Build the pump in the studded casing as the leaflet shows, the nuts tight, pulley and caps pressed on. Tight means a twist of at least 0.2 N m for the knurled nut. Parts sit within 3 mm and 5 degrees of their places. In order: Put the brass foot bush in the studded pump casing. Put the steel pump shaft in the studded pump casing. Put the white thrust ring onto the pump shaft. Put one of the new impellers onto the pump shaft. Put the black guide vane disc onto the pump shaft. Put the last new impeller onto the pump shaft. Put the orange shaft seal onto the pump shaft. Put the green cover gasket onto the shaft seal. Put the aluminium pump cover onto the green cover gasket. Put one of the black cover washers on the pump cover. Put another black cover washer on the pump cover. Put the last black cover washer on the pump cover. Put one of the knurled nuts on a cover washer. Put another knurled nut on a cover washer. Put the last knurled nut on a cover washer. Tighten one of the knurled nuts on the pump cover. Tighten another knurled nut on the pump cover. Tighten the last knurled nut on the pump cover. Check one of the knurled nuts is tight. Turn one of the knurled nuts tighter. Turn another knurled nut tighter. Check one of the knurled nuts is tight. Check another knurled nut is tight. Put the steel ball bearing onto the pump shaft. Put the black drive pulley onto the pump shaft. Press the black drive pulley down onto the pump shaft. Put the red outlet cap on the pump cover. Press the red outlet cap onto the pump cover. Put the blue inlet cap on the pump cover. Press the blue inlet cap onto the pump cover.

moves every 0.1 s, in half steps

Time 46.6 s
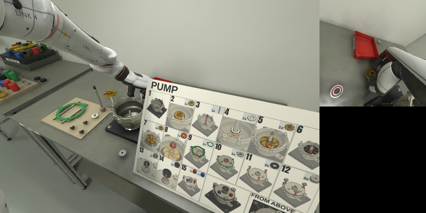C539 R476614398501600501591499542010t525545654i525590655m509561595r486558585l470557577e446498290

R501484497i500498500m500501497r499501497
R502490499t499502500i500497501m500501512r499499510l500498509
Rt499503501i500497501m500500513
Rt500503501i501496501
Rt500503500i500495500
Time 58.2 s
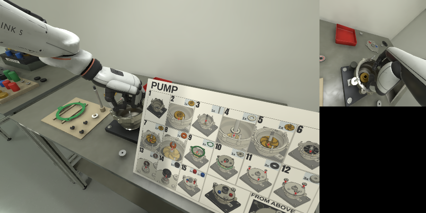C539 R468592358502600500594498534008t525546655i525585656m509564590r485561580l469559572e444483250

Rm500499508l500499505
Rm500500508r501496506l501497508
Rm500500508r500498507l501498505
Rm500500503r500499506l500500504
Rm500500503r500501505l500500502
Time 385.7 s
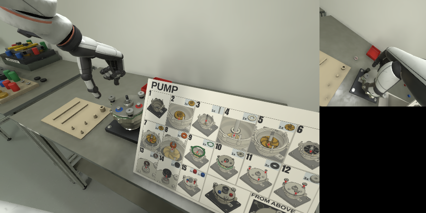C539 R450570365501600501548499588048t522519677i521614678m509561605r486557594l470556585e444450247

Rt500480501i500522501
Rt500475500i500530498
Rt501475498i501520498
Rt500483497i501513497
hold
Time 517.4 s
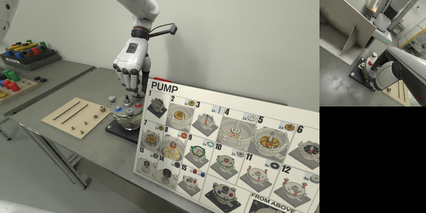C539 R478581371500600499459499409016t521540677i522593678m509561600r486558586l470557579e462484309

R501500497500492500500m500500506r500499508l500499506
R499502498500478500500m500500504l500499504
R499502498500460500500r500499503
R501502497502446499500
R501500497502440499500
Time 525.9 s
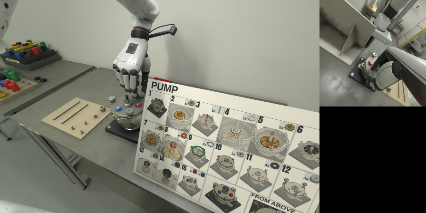C539 R478582371500600499459499409017t521540677i522593678m509562603r486558592l470556583e462484308

R502500499500476500500
R502500499500460500500l500500501
R501500497502446499500m499500501
R501500497501440497500
R501500497499438498500
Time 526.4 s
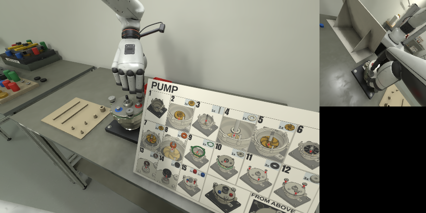C539 R478582370500600499505499400017t521539677i522594678m509561605r486557593l469555585e457482308

R502500499499438498500
R502498499501438497500l501500500
R501498497500438500500
R501498497500438500500
R499498498501438497500
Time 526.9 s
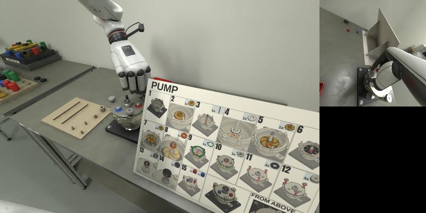C539 R478582370500600499561499421017t521539677i522594678m508561605r486557593l470556585e449474302

R499498498501438497500
R499498498502438499500
R501496497502440499500
R498498496502438499500
R499498498502438499500
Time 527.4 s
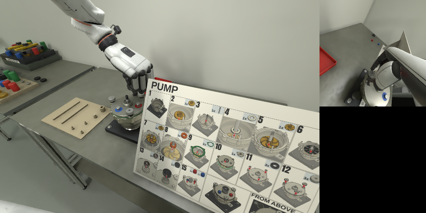C539 R478582370501600500595499469017t522539677i522594678m509561605r486557593l470556585e445464289

R501498497502440499500
R500498496502438499500
R500498496502438499500
R500498496502440499500
R503498496502438499500
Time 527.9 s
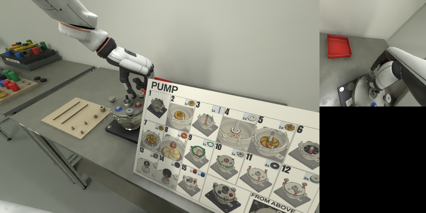C539 R479582370501600500596499529017t522539677i522594678m509561605r486557594l470555585e446457275

R503498496503438501500
R503498496501440502500
R503498496503440501500
R503498496503450501500
R503498496503462501500
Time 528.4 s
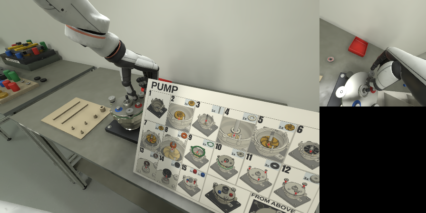C539 R479582370500600500567500574017t522539677i522594678m509561605r486557594l470555585e448453264

R504498498503478501500
hold
hold
Rt500501500i499500500
Rt500505500i499496500
hold
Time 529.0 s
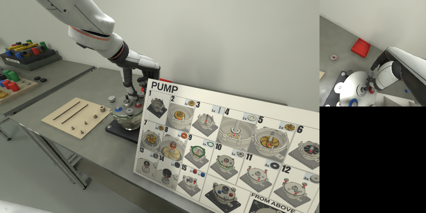C539 R479582370500600501562499579017t521540677i522594678m509561605r486557594l470555585e449453262

Rt500505500i499495500
Rt500505500i500495500
Rt500499500i500495500
Ri501494500
R499500498500508500500i501494500
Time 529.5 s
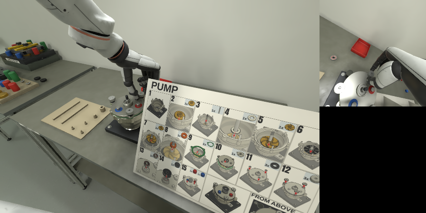C539 R479582370500600501562499578010t521543677i522587679m509562606r486557593l470556585e449453262

R499500498500520500500i501493500
R499502498500536500500i500492499
R498504496498550501500t500506499i500494498m500500499
R498504496497556499500t501511498i501491497m500500496r499501497l500500497
R497504495499558498500t501516496i502486495r500500496l501500496
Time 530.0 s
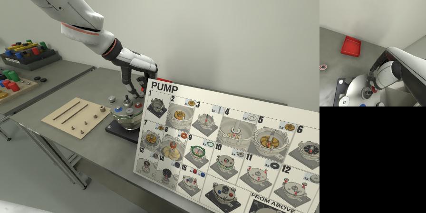C539 R479581371500600501586499551008t521544677i522583678m509563605r486557593l470556584e447454267

R495508496498558501500m500500495r500500496l501501496
R498508496498560501500t501512497m500500495r500500496l501501496
R498506496497558499500m500500496r500500496l501501496
R498506496497558499500t502511497m500500496r500501496
R498506496498558501500m500500496r500501496l500501497
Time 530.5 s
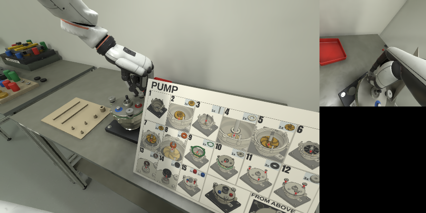C539 R479581370501600501600499497005t520547676i522582678m509563598r486557586l471557577e445459280

R498506496498558501500m500500496r500501496l500500497
R496506497498558501500m500500496r499501496l500501497
R497506499498558501500m500500496r499501497l500501497
R497506499498558501500
R497506499498558501500m500501496r500502498l499501499
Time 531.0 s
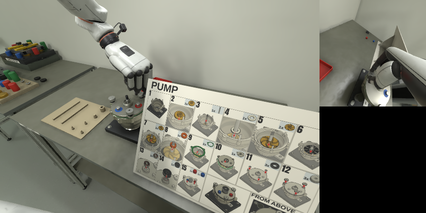C539 R479581370502600501583499445005t520547676i522583678m509563592r486559581l470558573e446467293

R497506499499558503500
R497506499499558503500
R499506498499558503500
R499506498499558503500
R499504498501558502500
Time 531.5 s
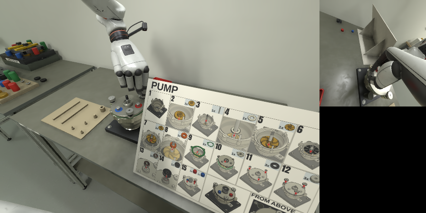C539 R478581370501600499541499409005t521548676i522583678m509564589r486561580l469559573e451476304

R497504499501558502500
R499504498501558502500
R498504501499558503500
R498504501499558503500
R500502500501558502500
